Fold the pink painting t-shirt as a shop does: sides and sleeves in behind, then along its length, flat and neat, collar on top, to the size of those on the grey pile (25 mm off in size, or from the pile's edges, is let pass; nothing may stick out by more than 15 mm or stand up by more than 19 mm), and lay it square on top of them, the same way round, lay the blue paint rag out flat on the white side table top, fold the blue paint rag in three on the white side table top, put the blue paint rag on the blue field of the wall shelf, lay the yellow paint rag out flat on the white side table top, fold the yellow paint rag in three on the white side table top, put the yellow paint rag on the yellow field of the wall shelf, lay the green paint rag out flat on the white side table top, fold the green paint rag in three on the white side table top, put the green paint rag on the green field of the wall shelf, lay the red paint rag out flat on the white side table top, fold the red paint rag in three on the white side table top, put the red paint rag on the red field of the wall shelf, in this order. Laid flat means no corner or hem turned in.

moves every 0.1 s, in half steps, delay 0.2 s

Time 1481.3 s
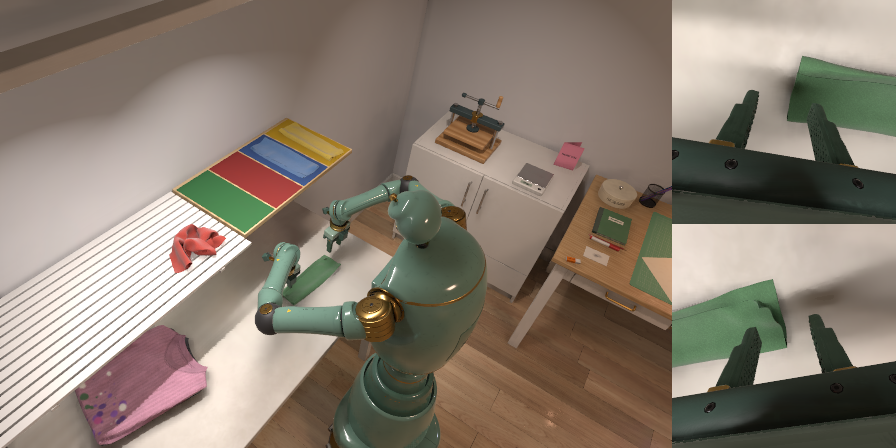C544 R530861583495600504565501576049e599796609 L483861525494600505566500575050e479798451

hold
hold
hold
hold
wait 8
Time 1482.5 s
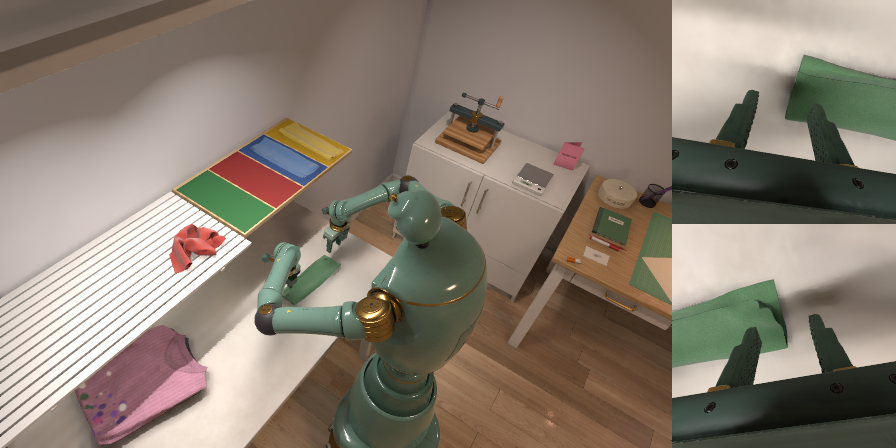C544 R530861583495600504565500576049e598796609 L483861525495600504566500575050e479798451

hold
R495524496
R490548495
R490556495
R494554494
R501538494
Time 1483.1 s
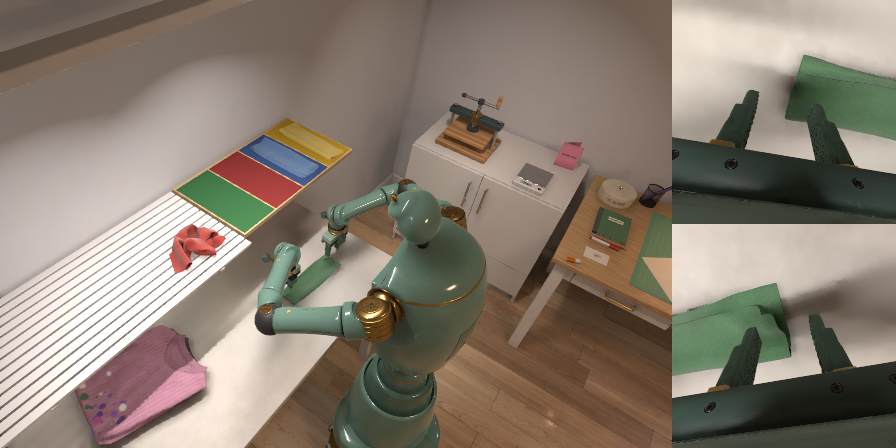C544 R528868582495600504565500576049e597799608 L483861525495600504566500575050e479798451

R504524491
R506514487
R508510486
R509508488
